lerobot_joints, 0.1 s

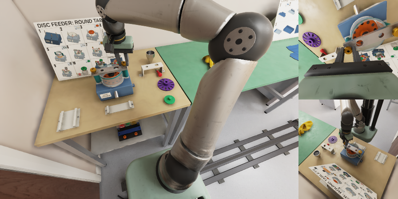R joints 51 26 89 94 -33 81 -121, 493 107 161, 15 -5 -99, 32 95 0, 24. Torso joints 330. Base. Camera 4 128 485, 59 -18 -79, -29 -96 0
{"j1.pos": 50.8, "j2.pos": 25.6, "j3.pos": 89.1, "j4.pos": 94.1, "j5.pos": -33.3, "j6.pos": 81.2, "j7.pos": -120.5, "grip.pos": 22, "t1.pos": 330.4, "forward.pos": 0.0, "left.pos": 0.0, "turn_left.pos": 0.0}

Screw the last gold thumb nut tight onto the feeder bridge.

{"j1.pos": 50.5, "j2.pos": 25.6, "j3.pos": 89.0, "j4.pos": 94.1, "j5.pos": -33.6, "j6.pos": 81.5, "j7.pos": -120.9, "grip.pos": 32, "t1.pos": 330.3, "forward.pos": 0.0, "left.pos": 0.1, "turn_left.pos": 0.0}
